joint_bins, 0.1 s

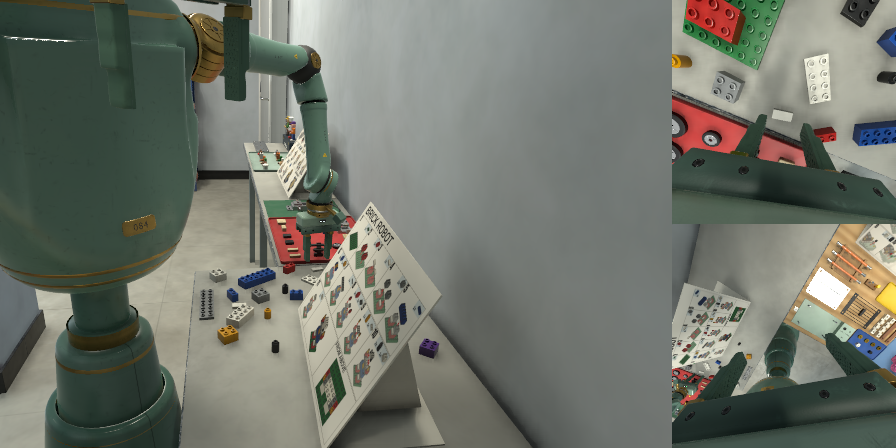R joints 126 30 -105 90 -99 114 -160, 451 -147 528, 0 0 -100, 0 -100 0, 110. L joints 46 91 -117 99 69 -22 3, 121 538 46, 0 0 -100, -50 -86 0, 48. Torso joints 476. Base. Camera 797 -432 567, -51 79 -34, 83 55 6

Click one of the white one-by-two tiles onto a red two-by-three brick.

128 128 128 128 128 128 128 255 125 122 127 122 123 134 132 110 128 128 128 128
